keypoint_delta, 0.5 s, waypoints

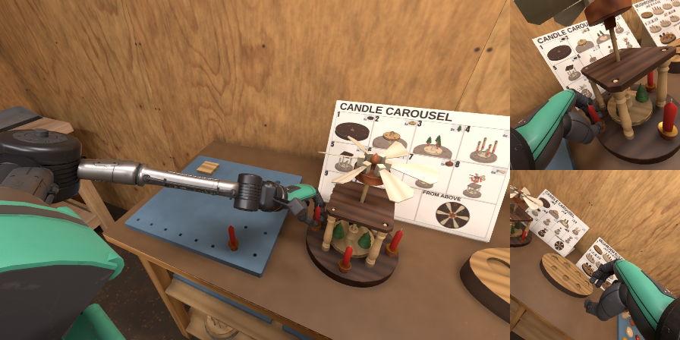R 538 176 -59, 7 97 24, 29 -25 92, 32, tips 15 23 124, 24 71 125, 6 70 125, -10 40 66, -21 39 60. L 129 449 403, 41 91 -5, -65 26 -71, 4, tips 17 -38 123, 24 -58 125, 7 -57 125, -10 -42 56, -22 -42 51. Base. Head 36 32. Camera 508, -3 58 81, 100 5 0

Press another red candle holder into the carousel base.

R500499500498502496501500505t500500500i500500500l499500500 L500499500497502496504499504t500504501i500497500m500497500r500500500l501501501 B500500500
